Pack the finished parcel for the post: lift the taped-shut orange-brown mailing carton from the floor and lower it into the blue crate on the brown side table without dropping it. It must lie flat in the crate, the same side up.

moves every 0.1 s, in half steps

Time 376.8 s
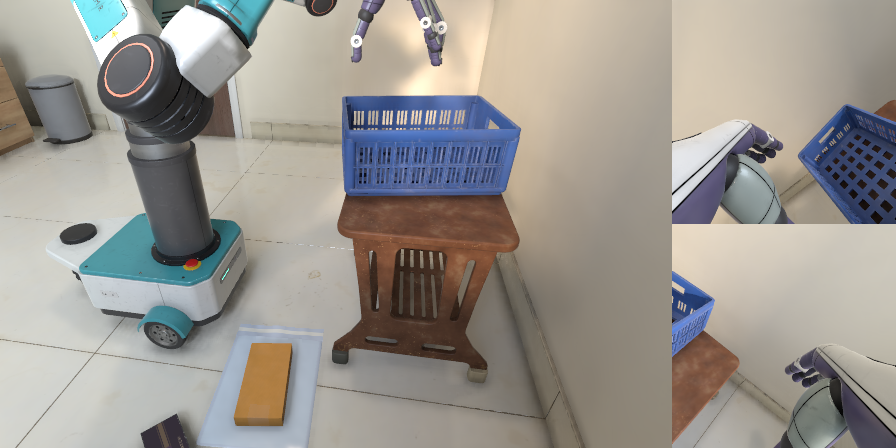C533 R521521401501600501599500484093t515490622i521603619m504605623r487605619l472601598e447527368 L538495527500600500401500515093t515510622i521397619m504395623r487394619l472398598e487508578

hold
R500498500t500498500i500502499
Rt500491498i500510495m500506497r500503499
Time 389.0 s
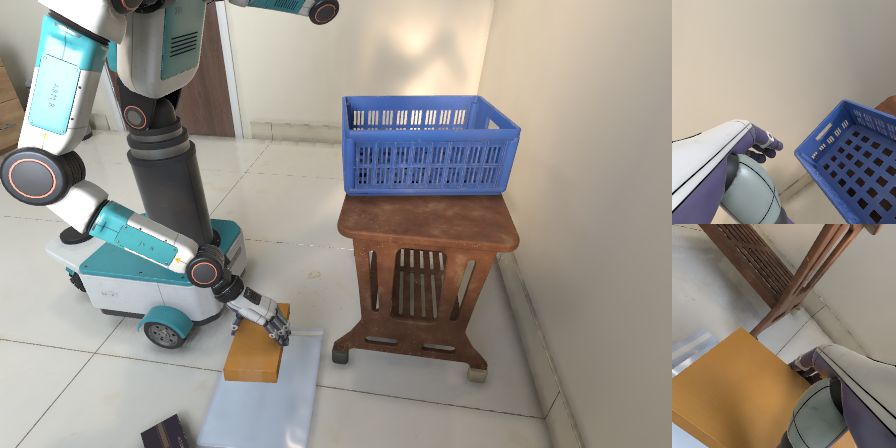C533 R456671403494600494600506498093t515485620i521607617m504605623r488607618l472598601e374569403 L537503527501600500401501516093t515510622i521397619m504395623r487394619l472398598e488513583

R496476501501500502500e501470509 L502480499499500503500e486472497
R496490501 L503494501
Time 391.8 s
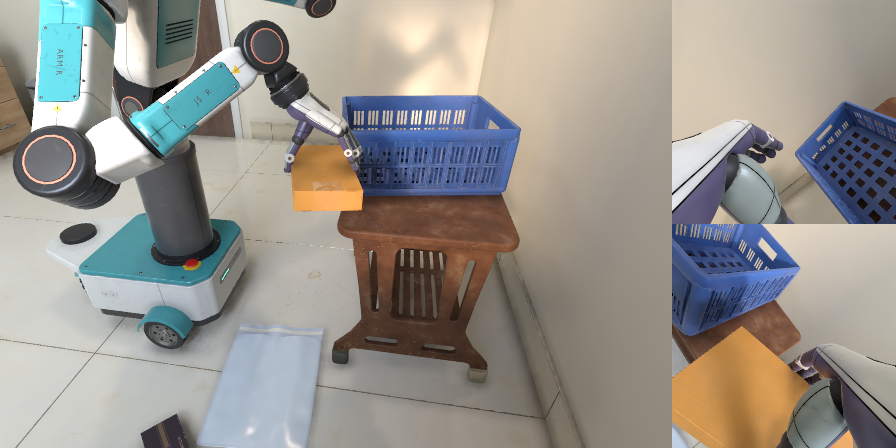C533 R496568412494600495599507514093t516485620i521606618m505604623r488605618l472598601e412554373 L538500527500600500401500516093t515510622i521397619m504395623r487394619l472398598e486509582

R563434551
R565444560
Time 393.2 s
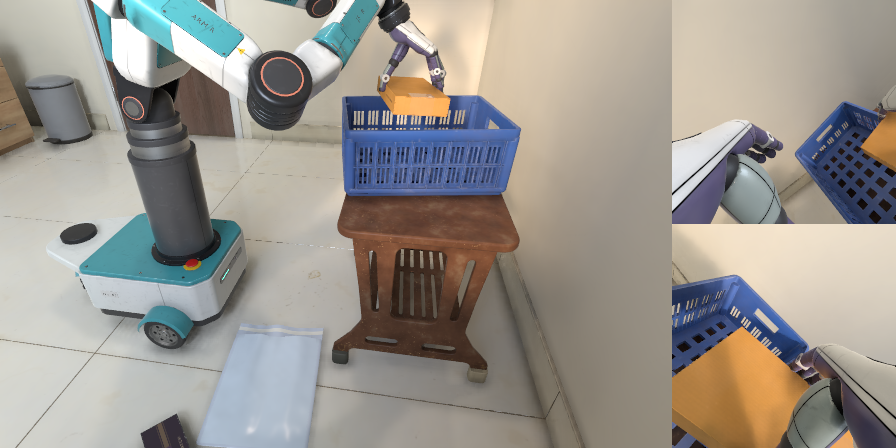C533 R543550472493600497600507506093t516485620i521606618m504604623r487605619l472598601e478536412 L538500527500600500401500516093t515510622i521397619m504395623r487394619l472398598e486509582

R546508594502506499500e540452570
R544506594502506499500e530462581
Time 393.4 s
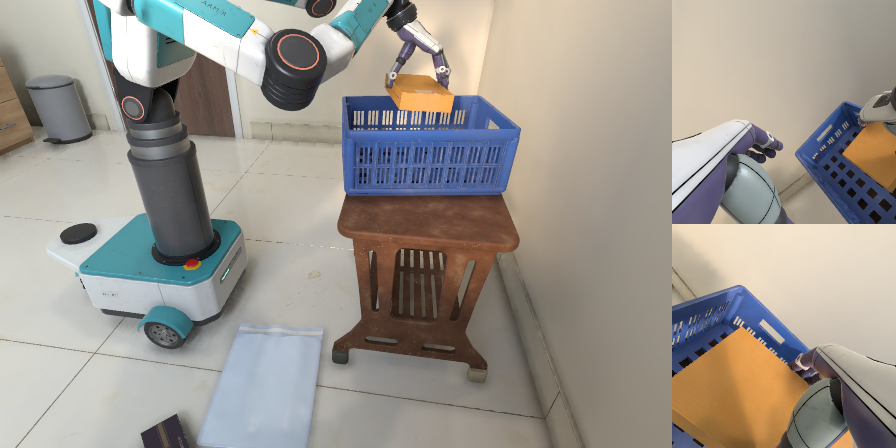C533 R548551482493600497600507504093t516485620i522606618m504604623r488605619l472598601e483530419 L538500527500600500401500515093t515510622i521397619m504395623r487394619l472398598e486509582

R539504587e528454570
R530504566502504499500e522452550 L497498499
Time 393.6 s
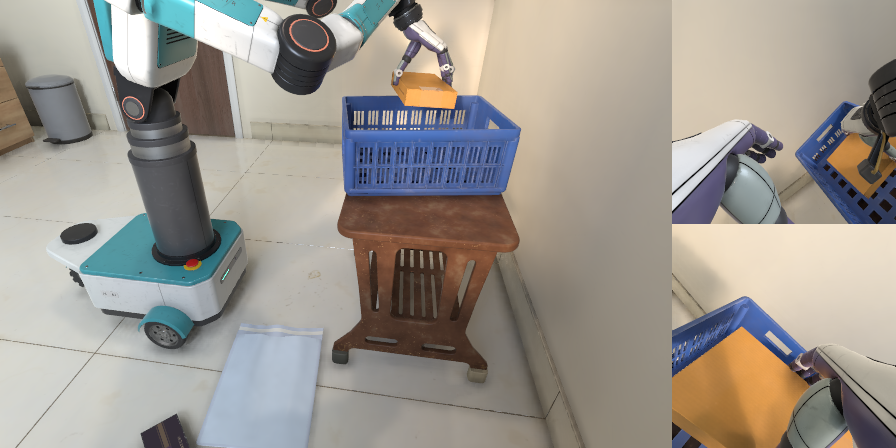C533 R552551490493600497600507503093t516485620i522606618m505604623r488605619l472598601e486525428 L538500527500600500401500516093t515510622i521397619m504395623r487394619l472398598e486509582

R519502545501504497500e513464534
R507500522e506482516
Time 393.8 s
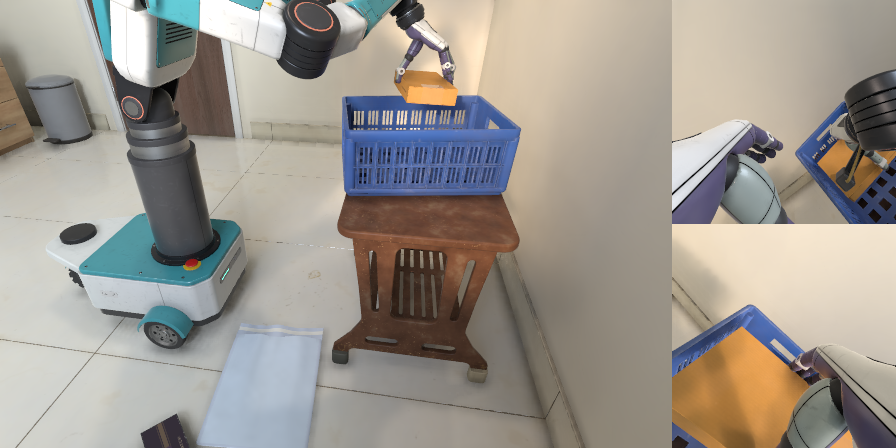C533 R554552497493600497600507501093t516485620i522606618m505604623r488605619l472598601e488520432 L537499527500600500401500515093t515510622i521397619m504395623r487394619l472398598e486509583

R503500505e503496501 L502500499
R502498496e501500497 L501498497
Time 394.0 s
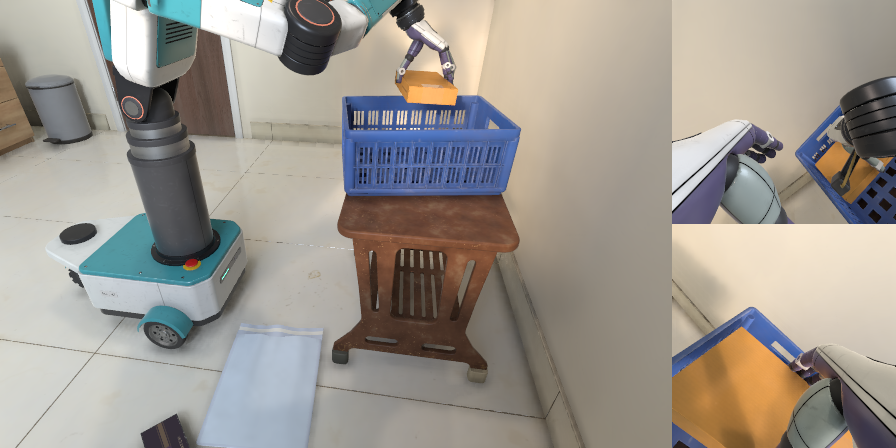C533 R555552498494600497600507501093t516485620i522606618m505604623r488605619l472598601e488520433 L538500527500600500401500516093t515510622i521397619m504395623r487394619l472398598e486509582

R501498497502500499500e499502498
Re499500498 L500498500
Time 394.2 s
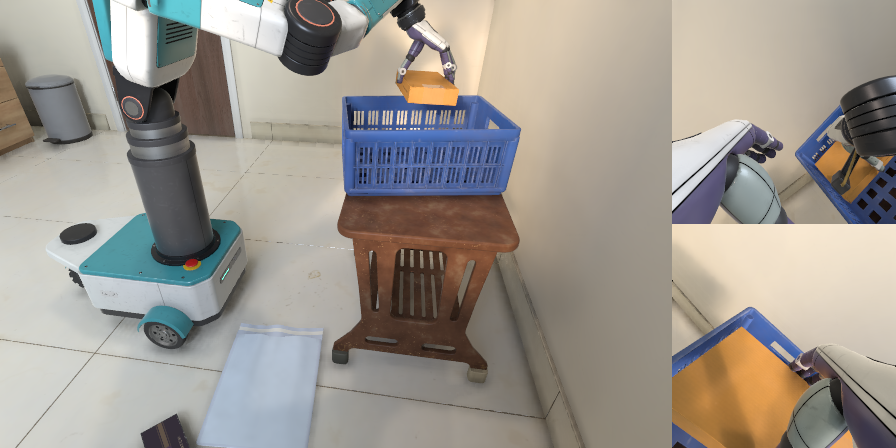C533 R555552498494600497600506501093t516485620i522606618m505604623r488605619l472598601e488520432 L538500527500600500401500516093t515510622i521397619m504395623r487394619l472398598e486509582

hold
L497500502
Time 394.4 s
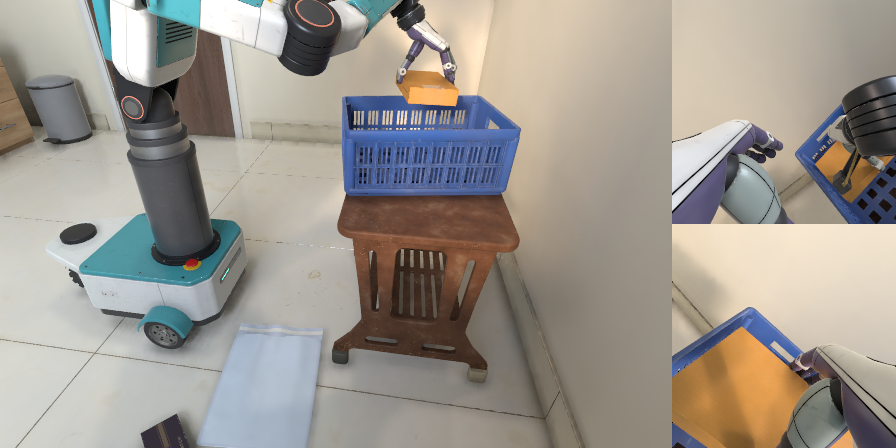C533 R555552498494600498600506501093t516485620i522606618m505604623r488605619l472598601e488520432 L538500527500600500401500516093t515510622i521397619m504395623r487394619l472398598e486509582

R498502501
R500522500e501500494
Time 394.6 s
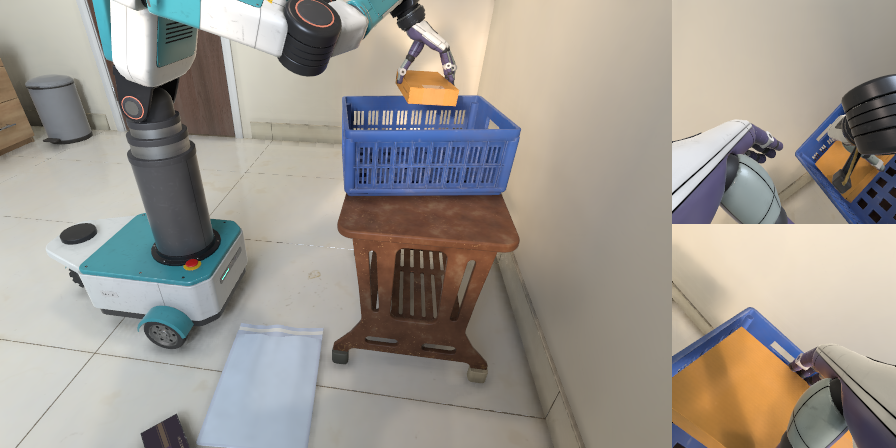C533 R555552498494600498600506501093t516485620i522606618m505604623r488605619l472598601e488520432 L538500527500600500401500516093t515510622i521397619m504395623r487394619l472398598e486509583

R500544500e502500489 L500498500
R499562498502500499500e502500484
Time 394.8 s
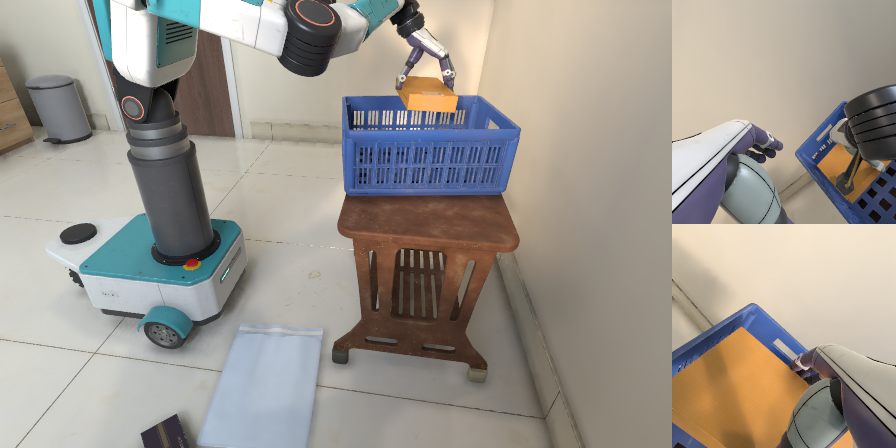C533 R555557498494600498600506501093t516485620i522606618m505604623r488605619l472598601e488520431 L538500527500600500401500516093t515510622i521397619m504395623r487394619l472398598e486509583

R497574499e500500486 L499498498
R499586498503500498500e501500490
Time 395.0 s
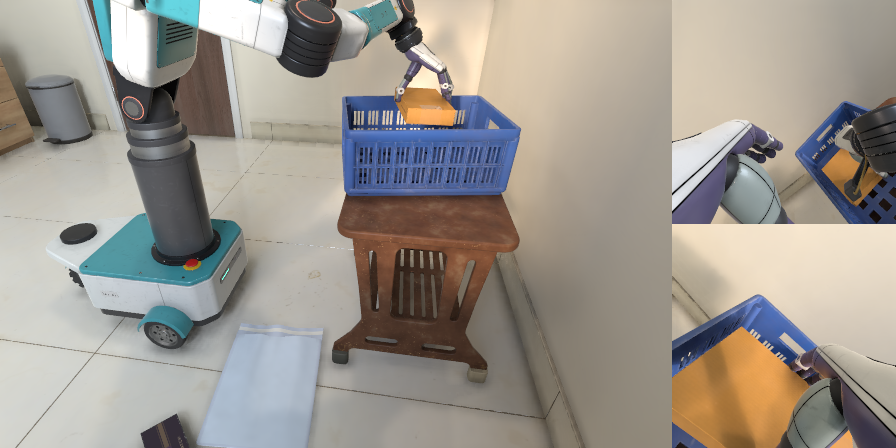C533 R555565498494600498600506501093t516485620i522606618m505604623r488605619l472598601e488520430 L538499527500600500401500516093t515510622i521397619m504395623r487394619l472398598e486509582

R500596500t495523502i499480505r501486503e496512498
R501600497e488530508
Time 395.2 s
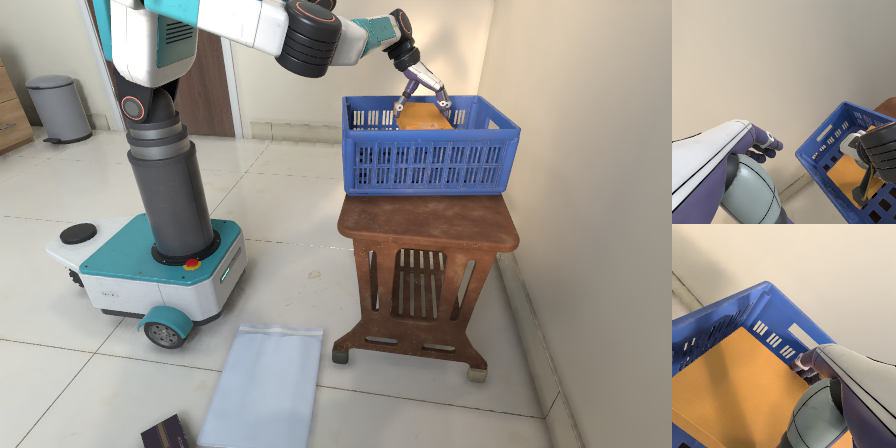C533 R555576498495600499600505501093t516485620i522606618m505604623r488605619l472598601e488521429 L538500527500600500401500516093t515510622i521397619m504395623r487394619l472398598e486509582

R499596498502500499500e482540512
R499584498502498496500e481538515
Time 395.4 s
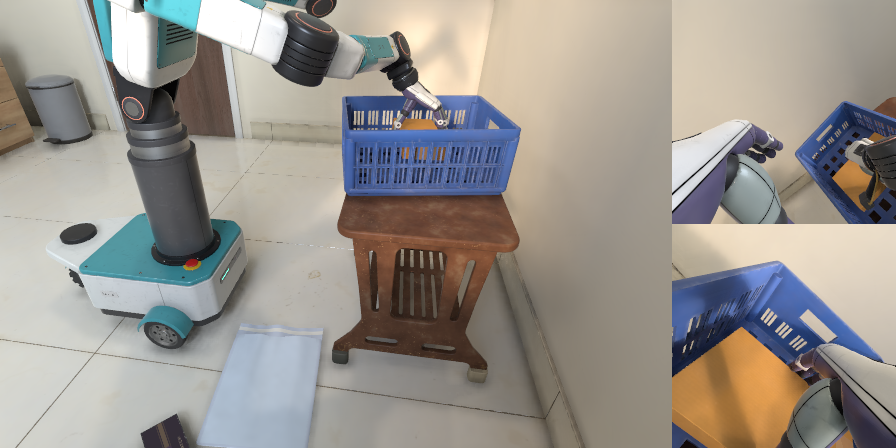C533 R555587497495600500600505501093t516485620i521606618m504604623r488604619l472598601e486525431 L538500527500600500401500516093t515510622i521397619m504395623r487394619l472398598e486509582

R497572499e481532515
R497558499502500499500e487526516
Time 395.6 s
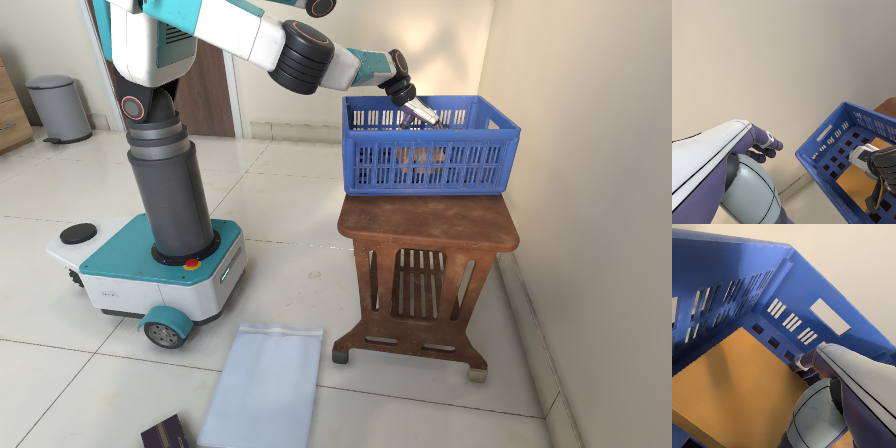C533 R555596497496600500600504502093t516485620i521606618m504604623r488604619l472598601e484529433 L538499527500600500401500516093t515510622i521397619m504395623r487394619l472398598e486509582

R498544501
R500528500
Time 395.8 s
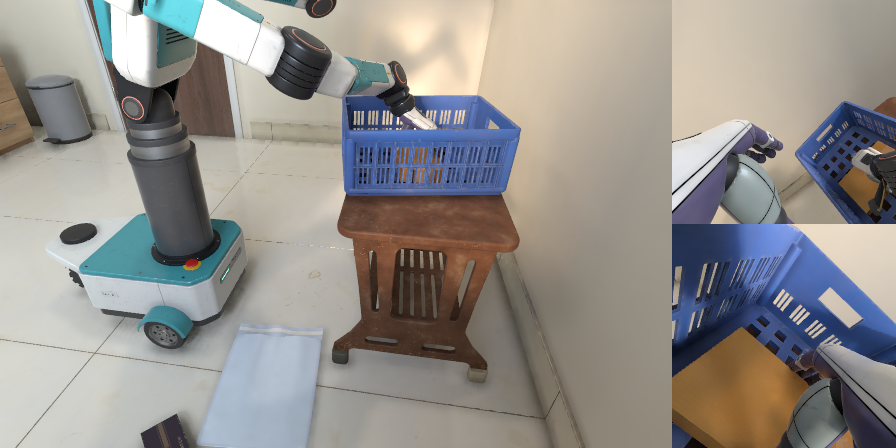C533 R555601497496600501600504502093t516485620i521606618m504604623r488604619l472598601e483531435 L538500527500600500401500516093t515510622i521397619m504395623r487394619l472398598e486509582

R498516501
R497514499500500500500
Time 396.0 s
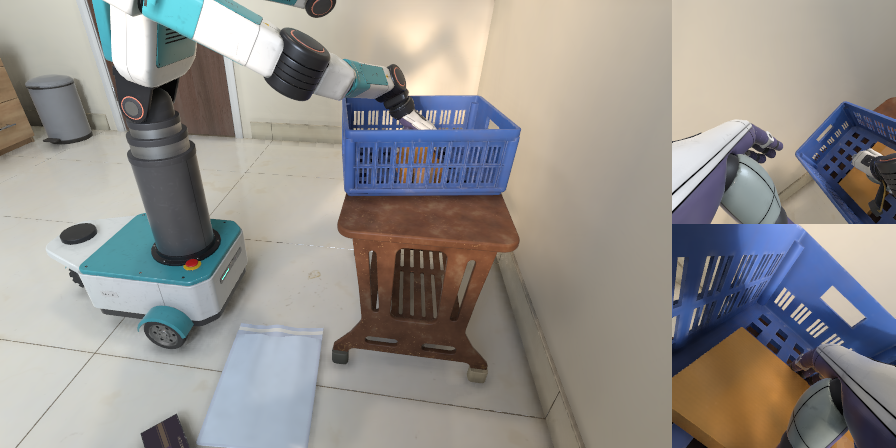C533 R555602498497600501600503502093t516485620i521607618m504604623r488604619l472598601e482532435 L538499527500600500401500516093t515510622i521397619m504395623r487394619l472398598e486509582

hold
hold
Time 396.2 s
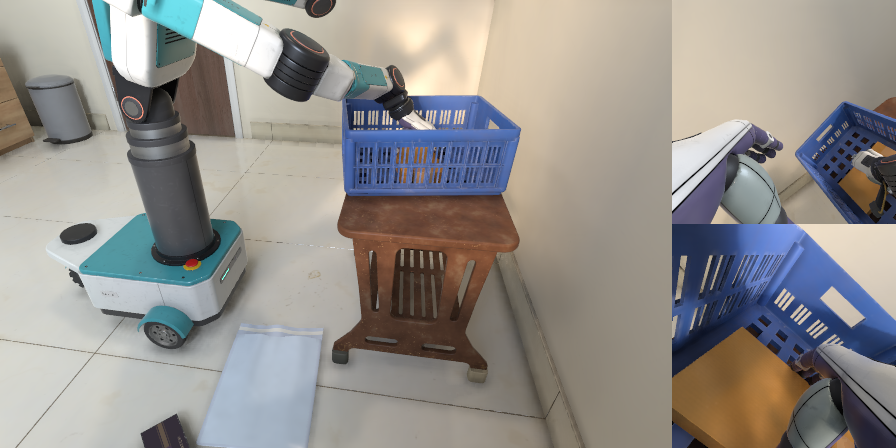C533 R555602498498600501600502502093t516484620i521607618m504604623r488604619l472598601e482532435 L538499527500600500401500516093t515510622i521397619m504395623r487394619l472398598e486509582

Ri501482505r501490502
R498508497t500511502i500491503m501493501r500494502
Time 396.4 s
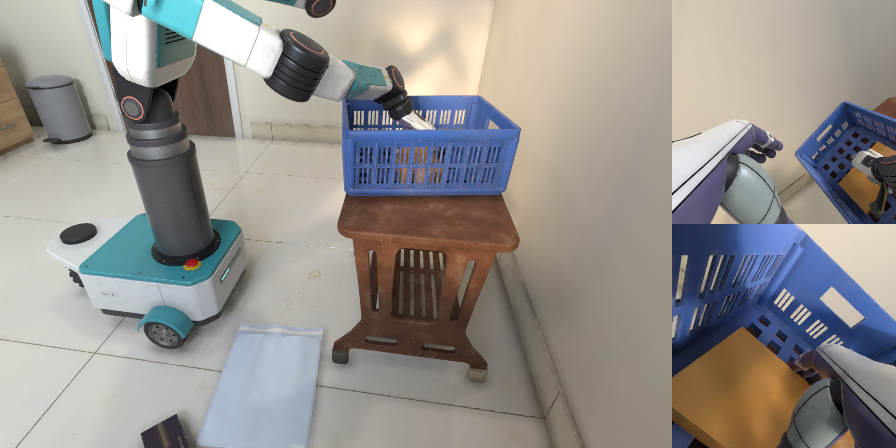C533 R555602498499600501600501502093t516485620i521607618m504604623r488604618l472598601e482532435 L538500527500600500401500516093t515510622i521397619m504395623r487394619l472398598e486509582

R496506498t500499500i500499500m500500499r500500501
Ri499500500r500500501l500501500
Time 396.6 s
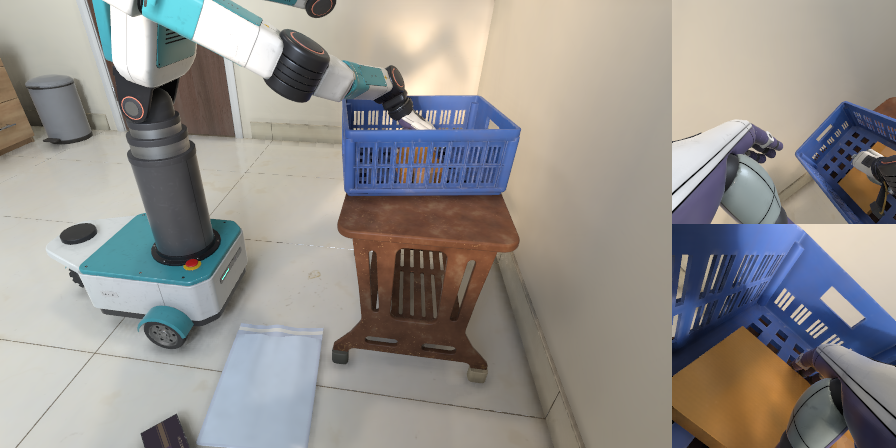C533 R555602498498600501600502502093t517483620i521609617m504606622r487607618l472598601e482532435 L538500527500600500401500516093t515510622i521397619m504395623r487394619l472398598e486509582

R496504498t499499499m500499500r500499500
Rt499500499i500499500m500500501r500499500l500501499
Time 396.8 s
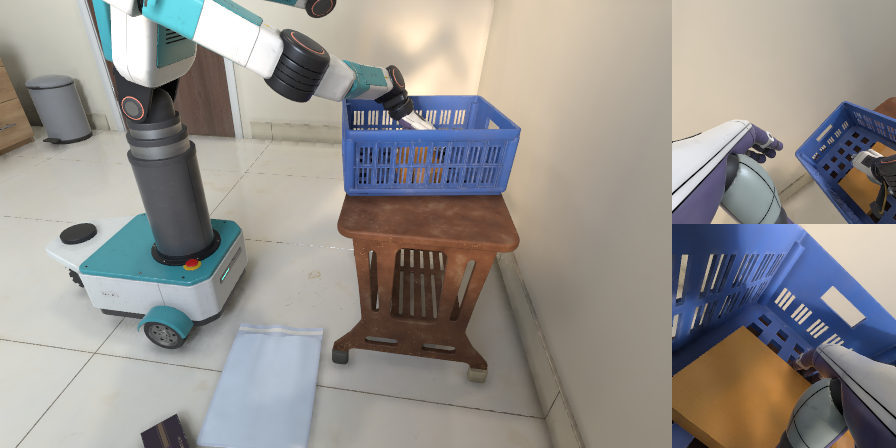C533 R555602498498600501600502502093t517482619i520610616m504607622r487608618l471598600e482532435 L538500527500600500401500516093t515510622i521397619m504395623r487394619l472398598e486509582

R493502497t499500499i500500499m500501500r500500501l500502499
R492502498t499497497i501507496m500505497r500504499l500505497
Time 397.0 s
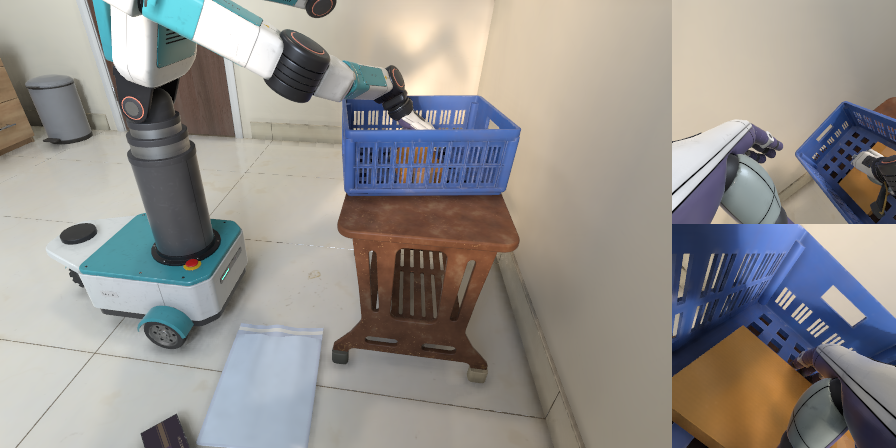C533 R555602498497600501600503502093t516481619i521610616m504608622r487610618l472600600e482532435 L538500527500600500401500516093t515510622i521397619m504395623r487394619l472398598e486509582

R493498500t499494495i501507494m500509493r501507496l501507496
R496490501t500492495i501508494m500512491r501510493l501510493
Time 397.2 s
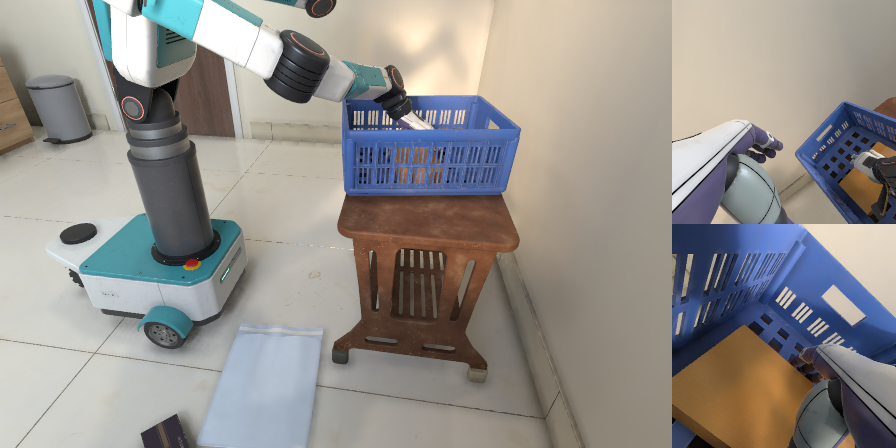C533 R554602498497600501600503502093t515478616i521616612m504614618r488615615l472604596e482533434 L538500527500600500401500516093t515510622i521397619m504395623r487394619l472398598e486509582

R499476498t499496498i500503497m500507495r501509493
R499458498t500498499l500505496
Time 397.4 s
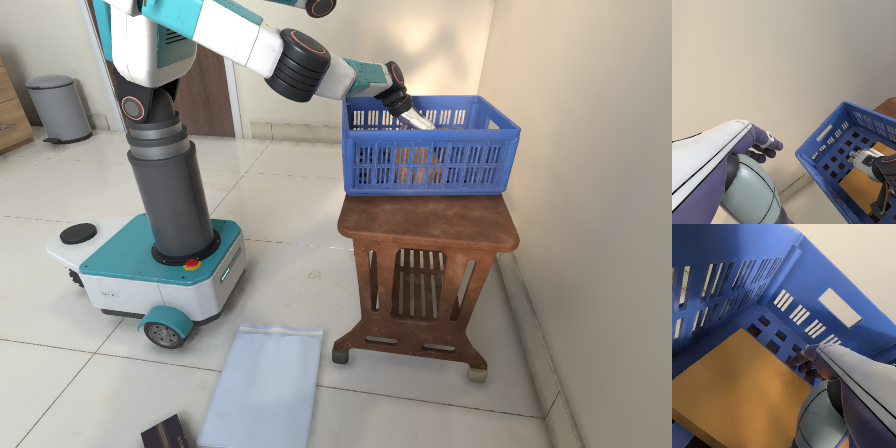C533 R554599497497600501600503502093t515476615i521618610m504619614r488621611l472610592e483532433 L538500527500600500401500516093t515510622i521397619m504395623r487394619l472398598e486509582

R497442499r499501498l499505496
R497424499t500499500r499498501e519466478
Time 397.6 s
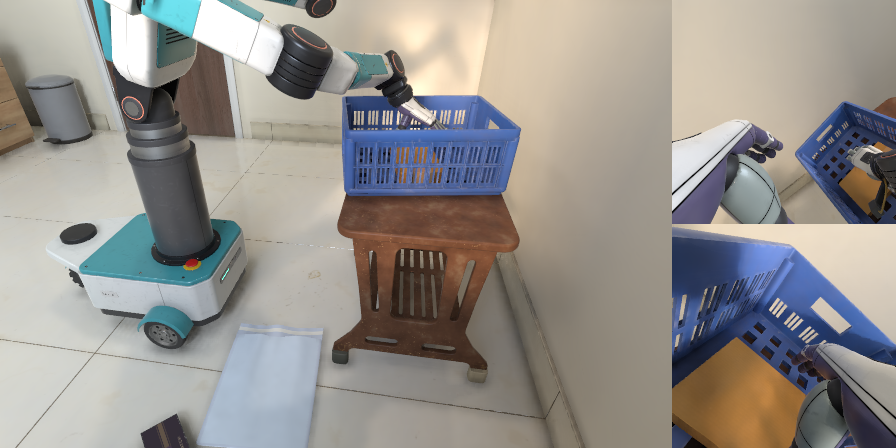C533 R554592497497600501600503502093t515477616i521618610m504619614r488621610l472612590e484530431 L538500527500600500401500516093t515510622i521397619m504395623r487394619l472398598e486509582

R498410501i500499500e520456477
R498406501e518456480
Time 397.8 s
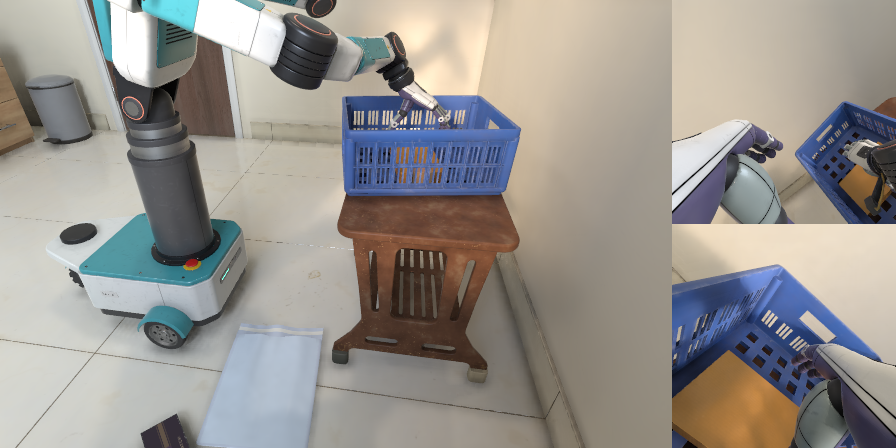C533 R554582498497600501600503502093t515476615i521618610m504619614r487620611l471614589e486525428 L538500527500600500401500516093t515510622i521397619m504395623r487394619l472398598e486509582

R499406498
R493406497
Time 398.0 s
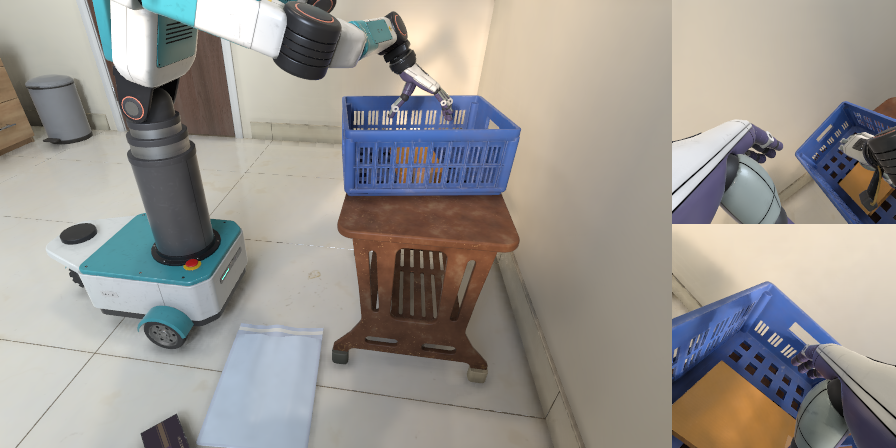C533 R554574497497600501600503502093t515475615i521617610m504619614r487619611l471614589e488521426 L538500527500600500401500516093t515510622i521397619m504395623r487394619l472398598e486509582

R489408495
R483416490e510462476
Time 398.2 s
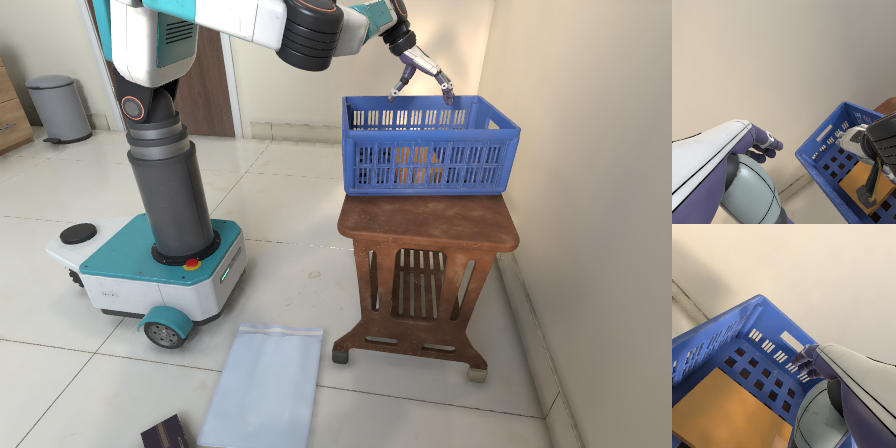C533 R552562497497600501600503502093t515475615i521617610m504619614r487619611l471614589e489517424 L538500527500600500401500516093t515510622i521397619m504395623r487394619l472398598e486509582

R476426490e509464474
R472444487
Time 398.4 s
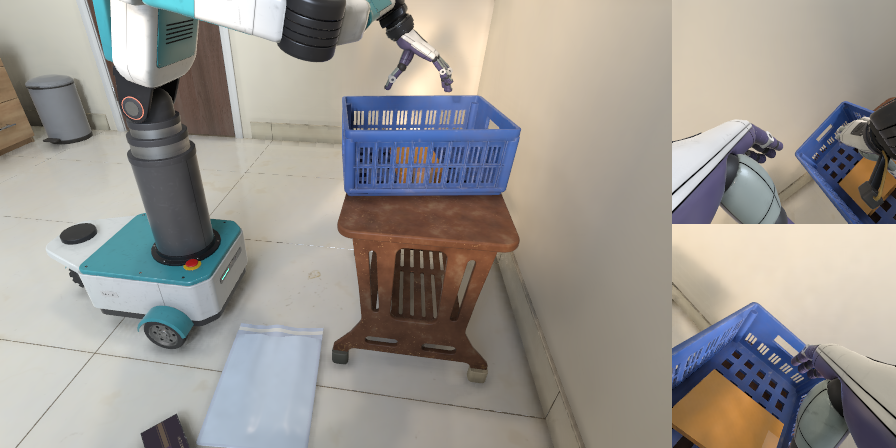C533 R549555495497600501600503502093t515475615i521617610m504619614r487619611l471614589e490513421 L538500527500600500401500516093t515510622i521397619m504395623r487394619l472398598e486509582

R469466487
R480484492
